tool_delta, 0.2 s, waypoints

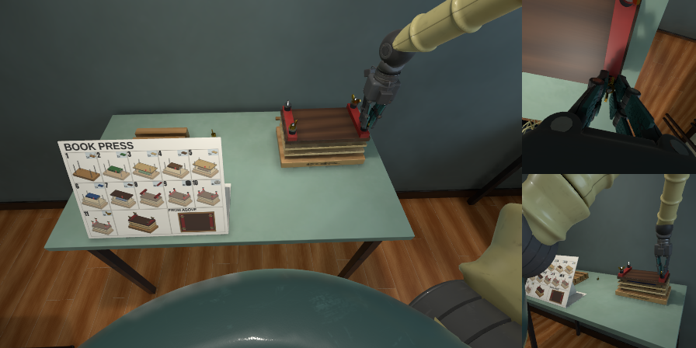R 348 535 649, 0 100 0, 100 0 -3, 14. Head -14 52. Camera 722, 0 78 62, 100 0 0

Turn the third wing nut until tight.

R500501498499500507486
